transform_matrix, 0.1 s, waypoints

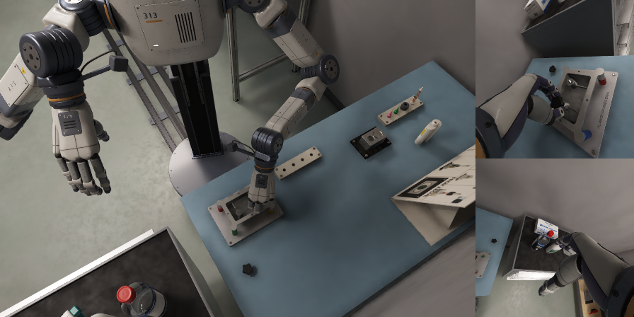R 544 -154 551, 0 0 -100, 100 0 0, 96, tips 15 -12 123, 21 106 124, 4 106 125, -13 107 122, -28 104 102. L 504 166 105, 1 1 -100, -94 33 0, 22, tips 23 -29 123, 25 -66 125, 6 -65 124, -10 -43 56, -22 -41 51. Base. Camera 907 81 1156, -47 4 -88, 15 99 -4
right matrix: 0.000 1.000 0.000 0.544 1.000 0.000 0.000 -0.154 0.000 0.000 -1.000 0.551; gripper: 0.096; thumb: 0.015 -0.012 0.123; index: 0.021 0.106 0.124; middle: 0.004 0.106 0.125; ring: -0.013 0.107 0.122; little: -0.028 0.104 0.102
left matrix: -0.332 -0.943 0.007 0.504 -0.943 0.332 0.009 0.166 -0.011 -0.003 -1.000 0.105; gripper: 0.022; thumb: 0.023 -0.029 0.123; index: 0.025 -0.066 0.125; middle: 0.006 -0.065 0.124; ring: -0.010 -0.043 0.056; little: -0.022 -0.041 0.051
base: 0.000 0.000 0.000

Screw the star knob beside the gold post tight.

left matrix: -0.338 -0.941 0.007 0.502 -0.941 0.338 0.008 0.165 -0.010 -0.004 -1.000 0.104; gripper: 0.007; thumb: 0.016 -0.067 0.105; index: 0.021 -0.045 0.117; middle: 0.005 -0.048 0.116; ring: -0.011 -0.043 0.056; little: -0.021 -0.041 0.051
